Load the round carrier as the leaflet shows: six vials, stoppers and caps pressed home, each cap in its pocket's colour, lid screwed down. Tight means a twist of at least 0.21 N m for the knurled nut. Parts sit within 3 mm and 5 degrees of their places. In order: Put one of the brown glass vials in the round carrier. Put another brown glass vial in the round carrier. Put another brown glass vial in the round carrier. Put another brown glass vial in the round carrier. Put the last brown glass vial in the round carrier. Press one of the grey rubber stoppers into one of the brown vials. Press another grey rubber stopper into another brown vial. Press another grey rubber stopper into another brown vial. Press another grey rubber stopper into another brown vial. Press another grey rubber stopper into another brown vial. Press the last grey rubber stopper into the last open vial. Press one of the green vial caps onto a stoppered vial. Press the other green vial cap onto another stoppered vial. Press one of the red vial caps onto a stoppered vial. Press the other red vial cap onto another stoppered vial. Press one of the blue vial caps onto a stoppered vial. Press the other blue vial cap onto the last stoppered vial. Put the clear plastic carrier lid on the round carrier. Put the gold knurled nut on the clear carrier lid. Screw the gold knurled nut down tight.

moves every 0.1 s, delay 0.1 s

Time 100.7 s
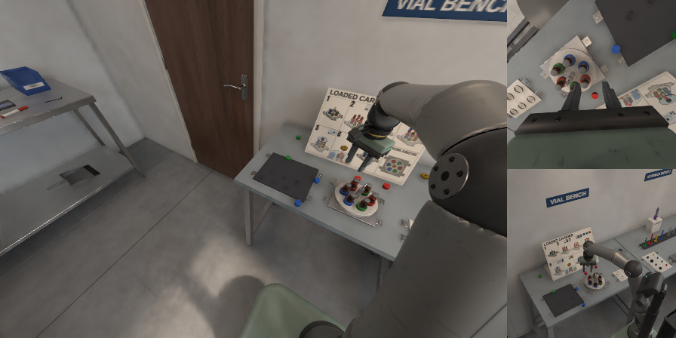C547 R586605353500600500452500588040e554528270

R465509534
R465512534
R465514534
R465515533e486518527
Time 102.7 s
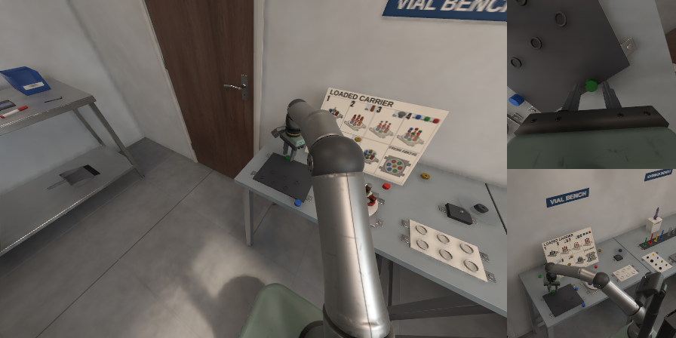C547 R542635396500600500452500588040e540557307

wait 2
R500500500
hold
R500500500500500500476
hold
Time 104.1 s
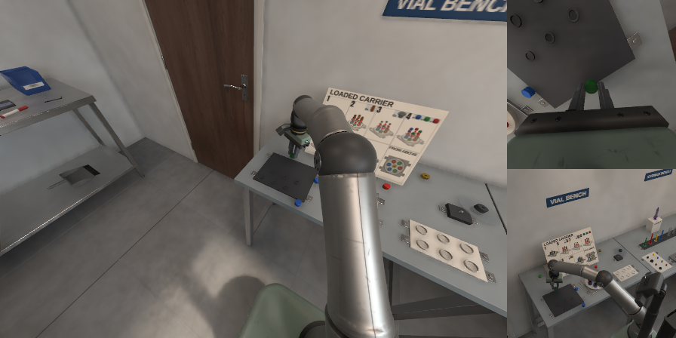C547 R548629391500600500452500588023e542552303

R538484469
R539485469
R539487470
R539488469
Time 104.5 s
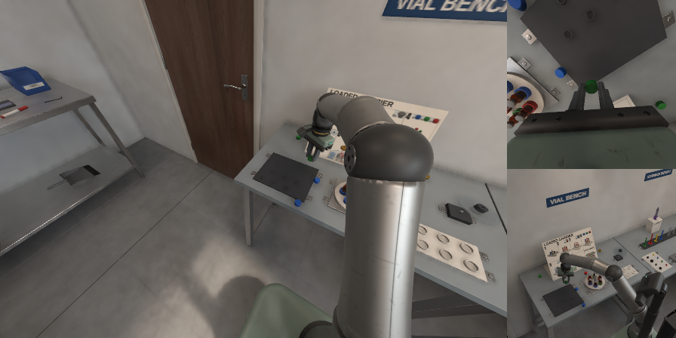C547 R564622378500600500452500588023e548541291

R539489469
R539490469
R540491469
R540492468
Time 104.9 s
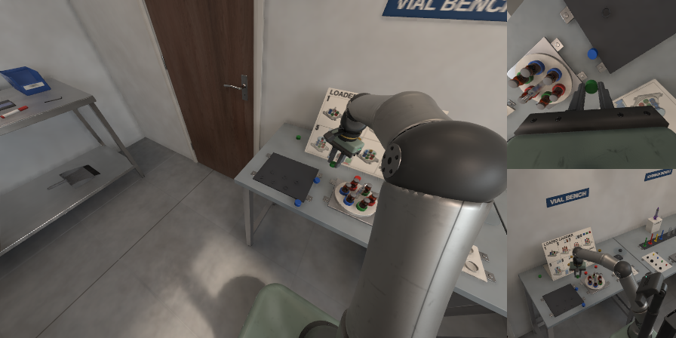C547 R582617364500600500452500588023e554534281

R539495469
R537497470
R533500474
R527503479
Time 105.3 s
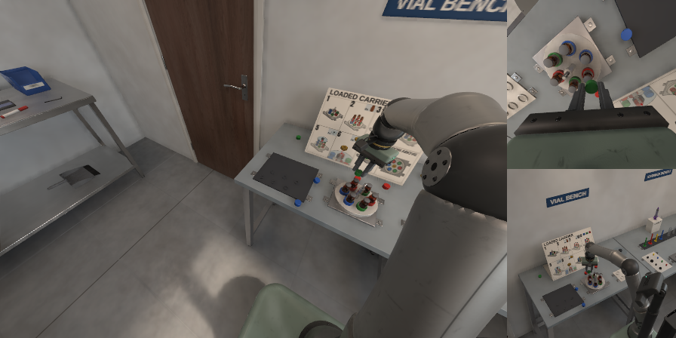C547 R599614350500600500452500588023e558530273

R517505487
R507502494
hold
hold
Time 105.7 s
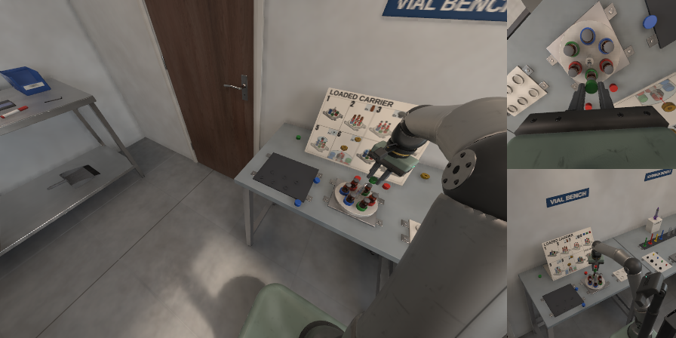C547 R607615343500600500452500588023e561529271

hold
R500505501
R500510501
R500511500
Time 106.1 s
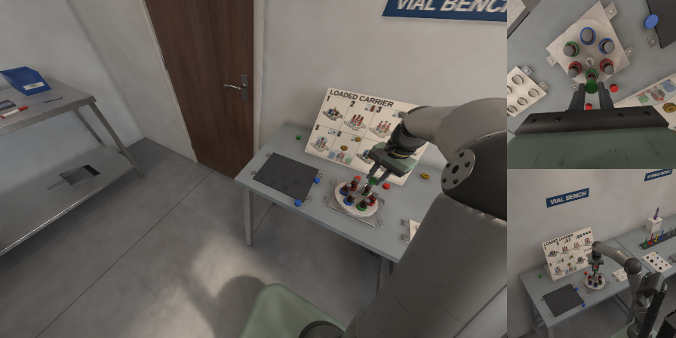C547 R607617343500600500452500588023e561530271

R500509500
R500507500
R500506500
R500506500
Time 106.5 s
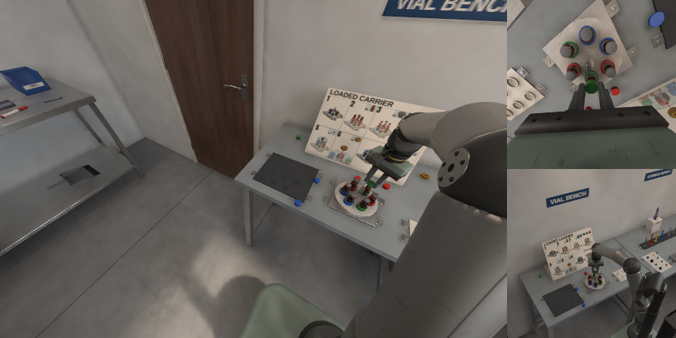C547 R607621343500600500452500588023e561530272

R500506500
R500506500
R500506500
hold
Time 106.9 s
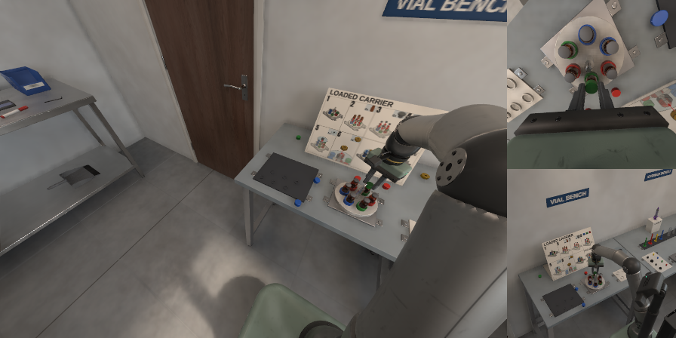C547 R607622344500600500452500588023e561531273

hold
R500503500
R500501500500500500514
R500500500500500500508
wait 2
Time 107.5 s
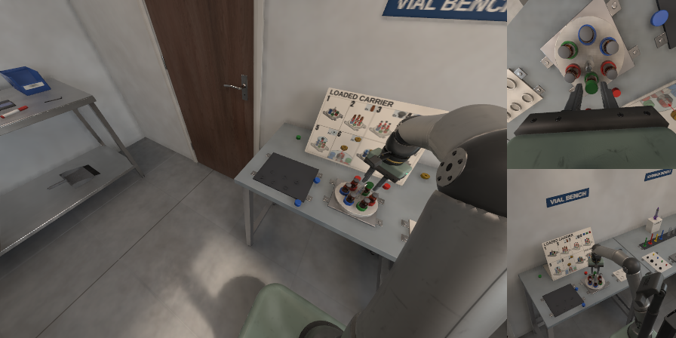C547 R607622343500600500452500588031e561531273

R500498500
R498489500
R495478500500500499509
R488470504502499496500
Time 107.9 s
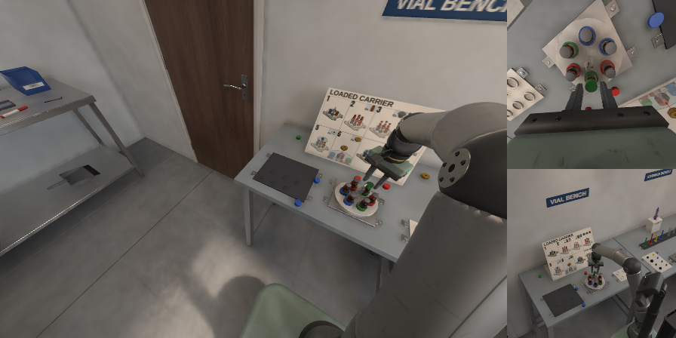C547 R607619343500600500452500588031e561530272

R480468511504498494500
R472472522506498492500
R468478532506498492500
R466484538506498492500
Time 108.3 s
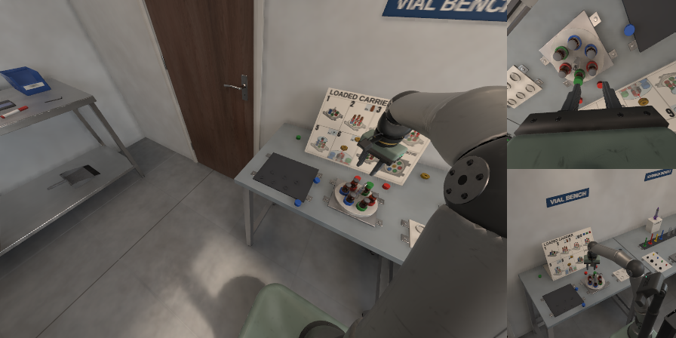C547 R597606351510599507450499587040e555527266

R468490541506498491500
R468496543506497491500
R469500544506497492500
R471503545506498492500
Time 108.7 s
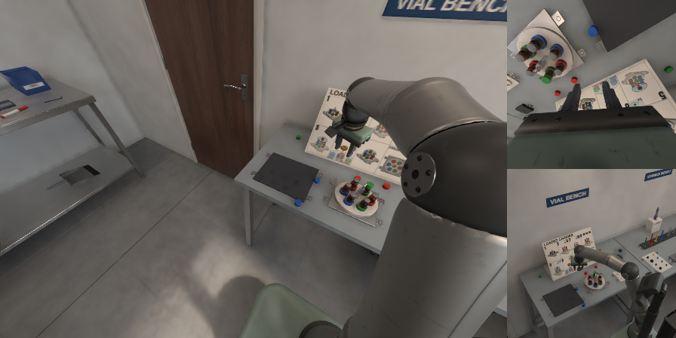C547 R582602369523596516447498585040e550529272

R472505546506498491500
R473508546506497491500
R475509546507497492500e479521530
R477512547507497492500
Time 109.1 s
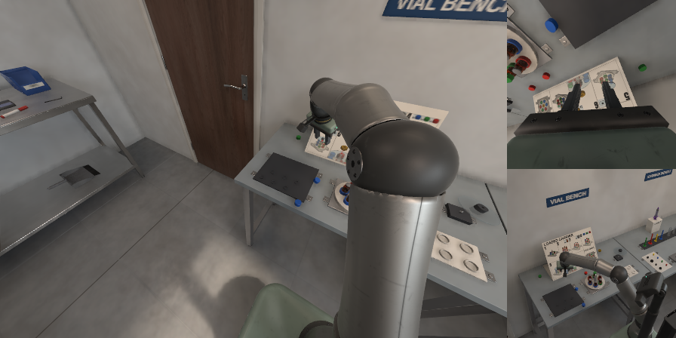C547 R570605390534590526443498582040e543536284

R478514547506498491500
R481517547506498491500
R482521547507497491500
R486524545507497491500
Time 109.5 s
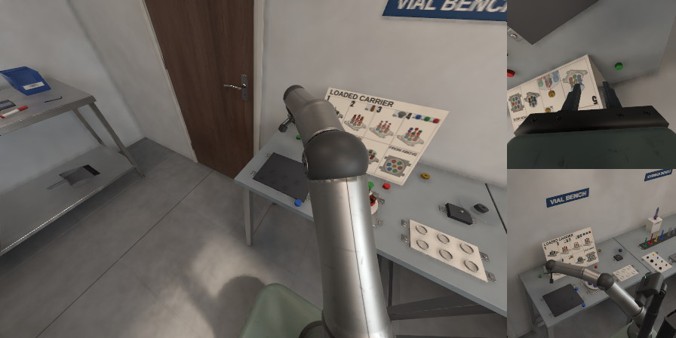C547 R561612411545582535440499580040e534549299

R491527544506497491500
R497531540506498492500
R503532535506498492500
R508529526506497493500
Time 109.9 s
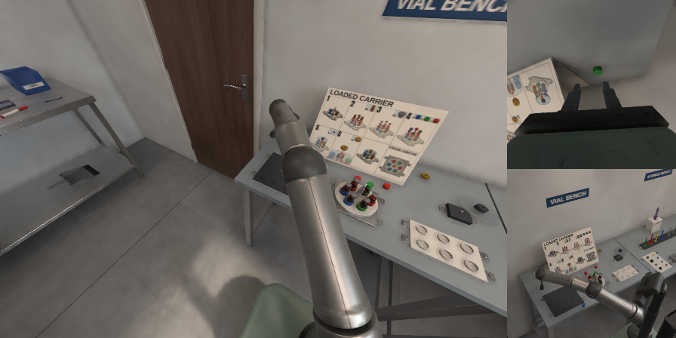C547 R557624430553573543437500578040e528568313

R511524516505498494500
R509513507503499496500
hold
hold
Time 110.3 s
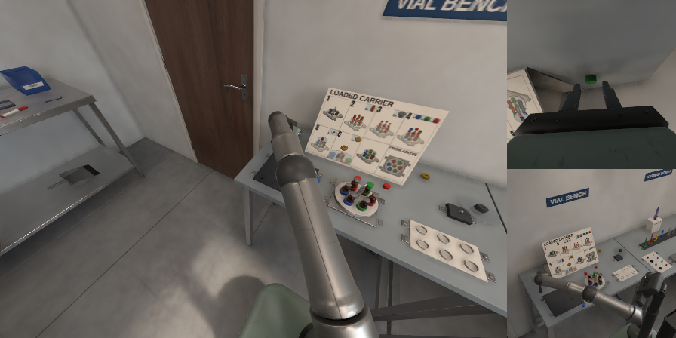C547 R560632436558566549435500576040e527579318

hold
R505506504
R509512508
R509512507
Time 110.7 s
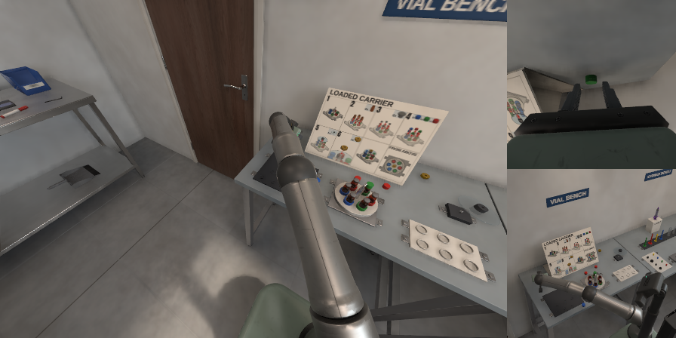C547 R562634437558566549435500576040e528580319

R505506504
R503502503
hold
hold
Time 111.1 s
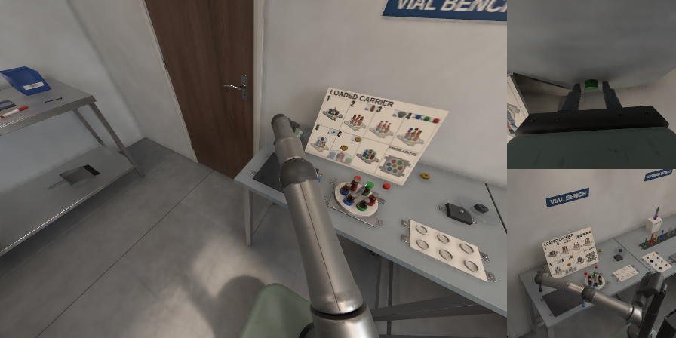C547 R564637439558566549435500576040e530585321

hold
hold
R499500499
R498500499500500500475
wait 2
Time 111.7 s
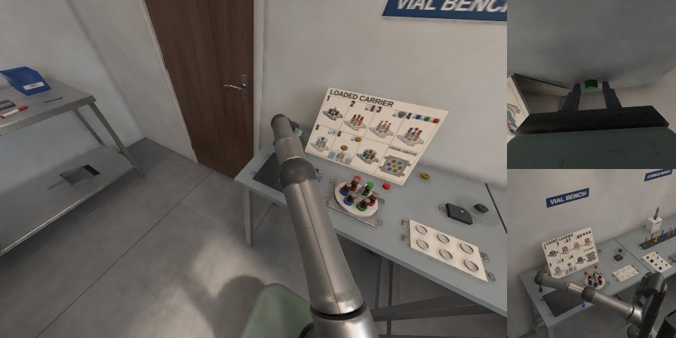C547 R564637439558566549435500576040e530584321

hold
hold
hold
R500498499
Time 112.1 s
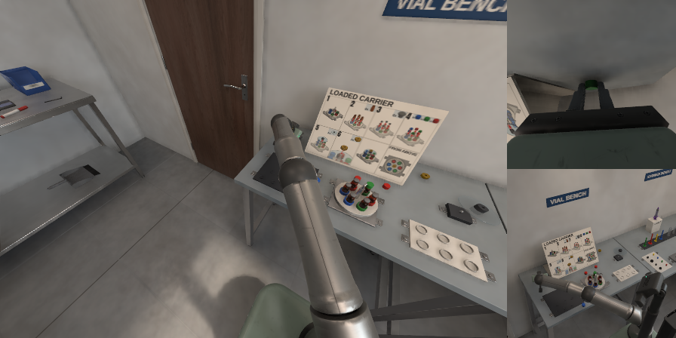C547 R563637439558566549435500576023e530584321

R499489499500500500492
R497478498
R495468492500502500500
R494462485500505500500
